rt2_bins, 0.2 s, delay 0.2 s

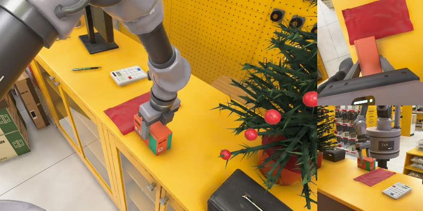R 481 -226 1039, 17 13 -98, 64 -77 0, 59. Camera 8 -246 1580, 74 1 -68, 5 -100 4

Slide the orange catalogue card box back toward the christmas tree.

0 128 128 128 128 128 127 57
